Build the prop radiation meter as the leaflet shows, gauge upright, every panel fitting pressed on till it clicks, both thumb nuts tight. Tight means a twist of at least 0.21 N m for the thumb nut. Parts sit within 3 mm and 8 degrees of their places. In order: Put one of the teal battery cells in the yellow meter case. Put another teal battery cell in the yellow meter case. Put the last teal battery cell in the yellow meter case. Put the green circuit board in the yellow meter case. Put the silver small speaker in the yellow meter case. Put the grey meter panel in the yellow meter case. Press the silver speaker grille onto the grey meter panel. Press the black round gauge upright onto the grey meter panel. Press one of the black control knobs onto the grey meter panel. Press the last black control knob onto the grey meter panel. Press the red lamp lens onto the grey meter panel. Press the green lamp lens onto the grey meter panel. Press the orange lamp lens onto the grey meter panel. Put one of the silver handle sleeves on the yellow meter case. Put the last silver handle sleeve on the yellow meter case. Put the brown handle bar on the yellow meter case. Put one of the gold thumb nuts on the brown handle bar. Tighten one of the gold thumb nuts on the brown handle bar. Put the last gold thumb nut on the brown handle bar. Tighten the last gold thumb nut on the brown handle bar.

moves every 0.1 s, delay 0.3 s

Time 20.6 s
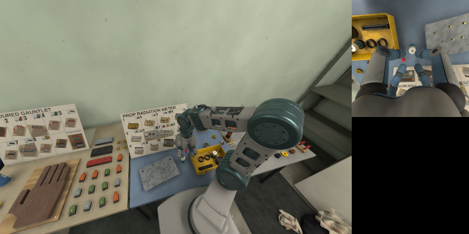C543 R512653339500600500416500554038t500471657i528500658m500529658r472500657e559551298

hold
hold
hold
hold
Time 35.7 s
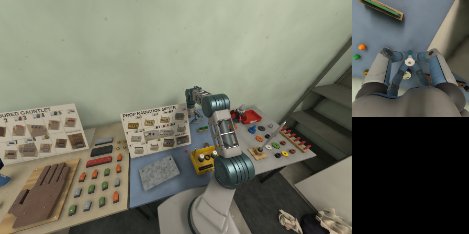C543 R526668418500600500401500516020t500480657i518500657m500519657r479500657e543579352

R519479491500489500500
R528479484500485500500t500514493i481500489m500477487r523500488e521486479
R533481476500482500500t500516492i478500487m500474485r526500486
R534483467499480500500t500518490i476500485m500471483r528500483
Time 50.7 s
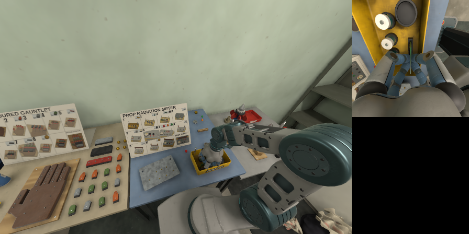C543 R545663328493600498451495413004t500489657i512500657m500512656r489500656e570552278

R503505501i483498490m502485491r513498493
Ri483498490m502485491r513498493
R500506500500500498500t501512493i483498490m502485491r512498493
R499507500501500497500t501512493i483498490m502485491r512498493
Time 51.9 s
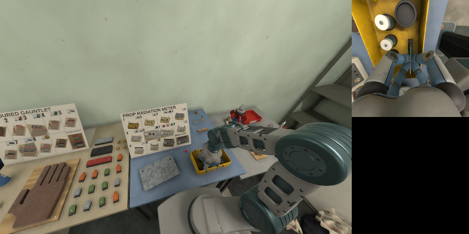C543 R545665328499600500451500413004t500489657i512500657m500512656r489500656e568552279

R500509501i483498490m502485492r512498494
R499512501i483498490m502485492r512498494
Ri483498490m502485492r512498494
Ri483498490m502485492r512498494
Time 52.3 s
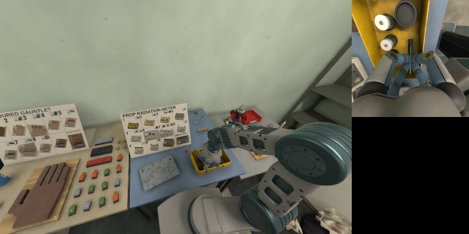C543 R545665328499600500451500413004t500489657i512500657m500512656r489500656e568552279

R500505500t501510494i485498491m502488493r509498495
Rt501508496i488498494m502491495r506498497
Ri488498494m502491495r506498497
Rt500504498i494499497m501495498r503499499
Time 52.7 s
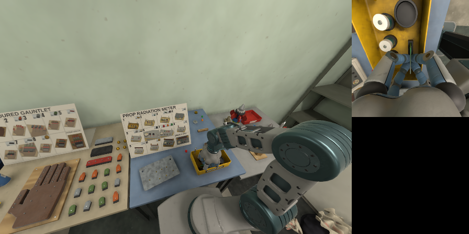C543 R545667328499600500451499413004t500489657i512500657m500512656r489500656e567553281

R500504500t500501500i500500499m500499500r501500500
R500503500t500498500i502500500m500502500r498500500
R500503500t500496500i504500500m500504500r496500500
R500499500t500497499
R500492500
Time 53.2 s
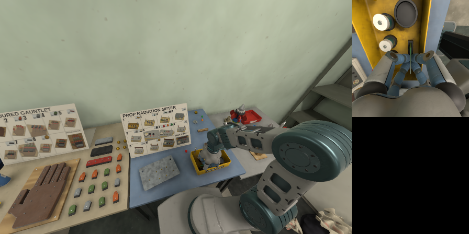C543 R545666328499600500451499413006t500488657i513500657m500513657r488500657e567553281

R501483502t500499500
R502474505t500498500r499500500
R504473515499500499500
R507479531497500499500t500498500i501500500m500501500r499500500
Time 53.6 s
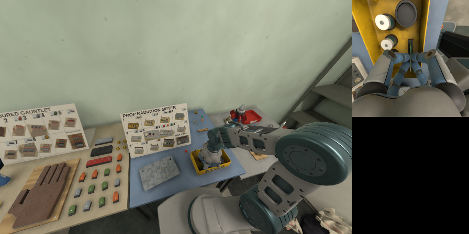C543 R545664328499600500451500413013t500485657i516500657m500516657r484500657e568552278

R508492545495500498500t500499501
R508507552495500498500
R506518553495500498500
R506522551496500498500
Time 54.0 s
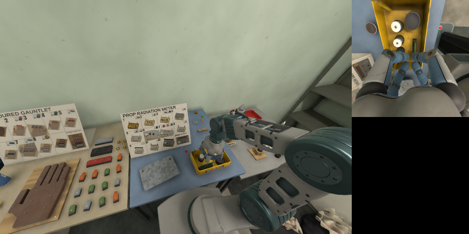C543 R547651335500600499451499413015t500483657i517500657m500517657r483500657e570552277

R507524545497500498500
R509524536498500499500e495519540
R510523526499500499500e498516528
R510521515
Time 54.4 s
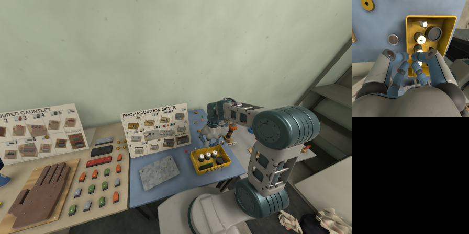C543 R550654356502600491451493413017t500482658i518500657m500518657r483500657e565556301

R506516508
R502510503
R501506501
hold
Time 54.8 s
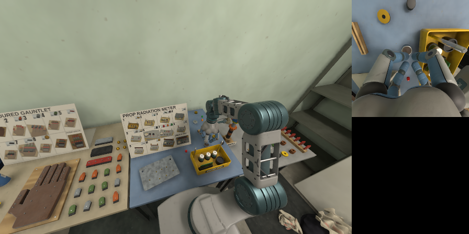C543 R554662367503599488451491413017t500482658i518500657m500518657r483500657e564562314

hold
hold
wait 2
R499511500t500488500i512500501m500512501r487500501
R499517500
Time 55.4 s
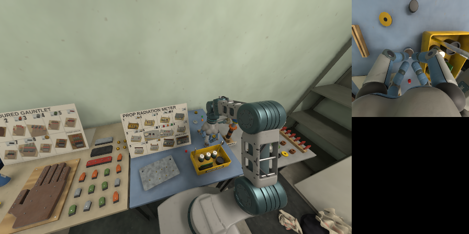C543 R554663368503599488451492413017t500482658i518500657m500518657r483500657e564562315

R499522500m500510500
R499524499i505500500
R499523499
R499521500m500501500
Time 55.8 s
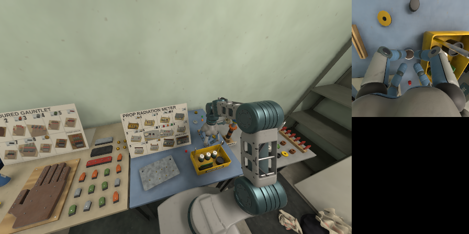C543 R554666368503599488451491413036t500472658i527500658m500527658r473500658e563563316

R499517500
R500514500
hold
R500507499
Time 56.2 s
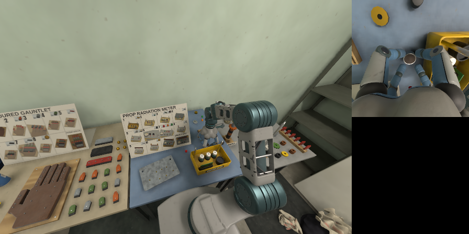C543 R554674368503599488451491413040t500470658i530500658m500530657r470500658e563566319

hold
hold
R500506502504500501500
R500505505508500502500
R500504506509500503500
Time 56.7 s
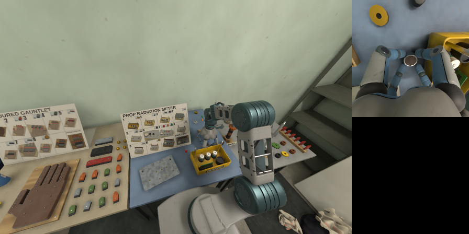C543 R554675368503599488451491413040t500470658i530500658m500530657r470500658e562566321

R499504506507500503500
R499504504504500501500
R500504502502500500500
R500505500
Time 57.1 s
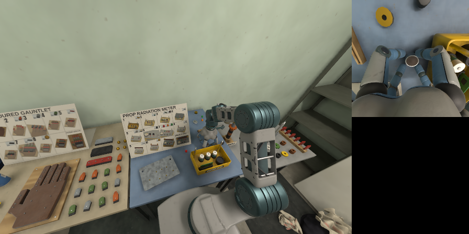C543 R554675370501600497451498413041t500470658i530500658m500530657r470500658e563565318

hold
hold
hold
Rt500496500i504500500m500504500r496500500
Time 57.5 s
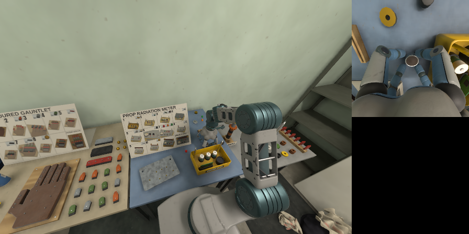C543 R553675371500600500452500413041t500470658i530500658m500530657r470500658e564565317

hold
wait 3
R501504498
R501502497
R501498497
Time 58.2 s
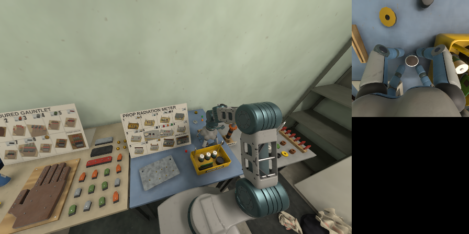C543 R553675371500600500451500413048t500466658i534500658m500534657r466500658e564565317

R500493498
R500488498
R500487497
R501489497
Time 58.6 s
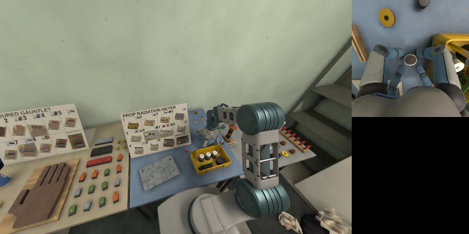C543 R554673370500600500451500413048t500466658i534500658m500534657r466500658e564564315

R501492498
R500497499
hold
hold
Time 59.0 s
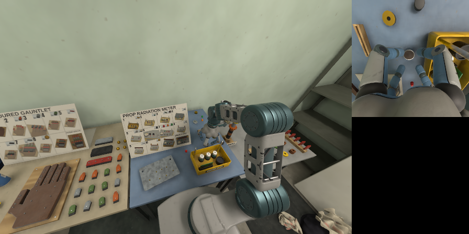C543 R554666369500600500451500413048t500466658i534500658m500534657r466500658e565561311

hold
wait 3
R500510501
R500515502
R500519503
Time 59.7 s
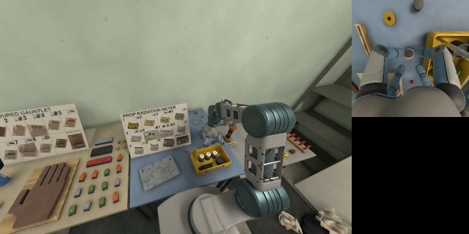C543 R554665369500600500451500413048t500466658i534500658m500534657r466500658e565560310

R500521503
R500520502
R500518501
R500515500
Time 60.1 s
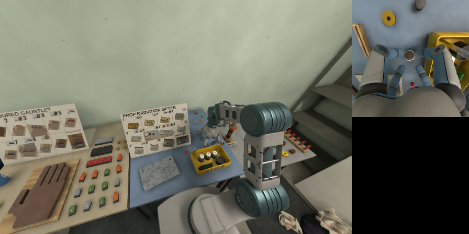C543 R554668369500600500452500413048t500466658i534500658m500534657r466500658e565562312

R500513500
hold
R500507499
hold
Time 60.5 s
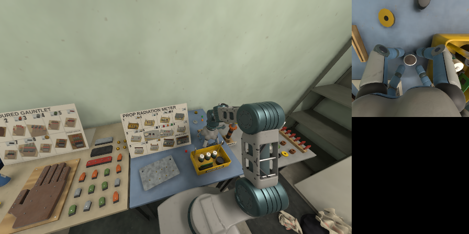C543 R554674370500600500451500413048t500466658i534500658m500534657r466500658e564564316

hold
Rt500506500i494500500m500495500r506500500
hold
Rt500506500i494500500m500495500r507500500
Rt500506500i494500500m500495500r507500500
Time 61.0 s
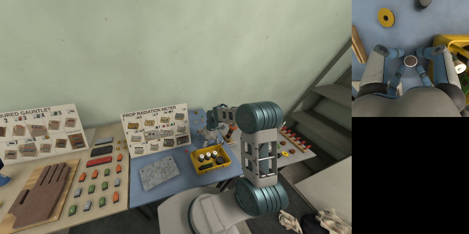C543 R554675370500600500451500413048t500466658i534500658m500534657r466500658e564564317

Rt500506500i494500500m500495500r506500499
Rt500506499i494500499m500495500r507500499
Rt500502499i497500499m500498500r504500499
Rt500505498i493500497m500493497r508500497
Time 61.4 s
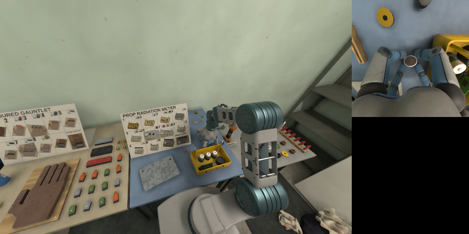C543 R554675370500600500451500413034t500475658i527500658m500527657r474500658e564564316

Rt500506497i490500496m500491496r511500495
hold
hold
hold
R500496500e502500492
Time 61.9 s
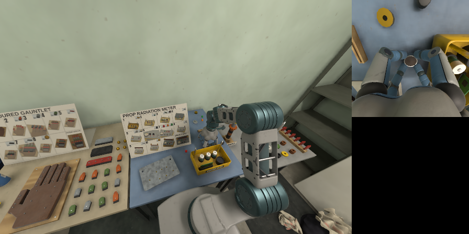C543 R554675370500600500451500413031t500476658i525500658m500526658r476500658e564564316

R500486500
R498475499
R495469498
R491465490t500507497i489500495m500490495r511500495
